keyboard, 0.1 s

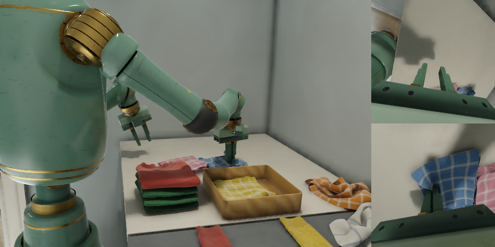R 160 400 1118, 3 100 6, -92 5 -38, 3. L -156 360 1213, 29 94 20, 89 -34 29, 30. Base. Camera 1222, 0 24 97, 100 -1 0

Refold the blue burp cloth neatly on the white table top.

R> d1 w1 l1 z7
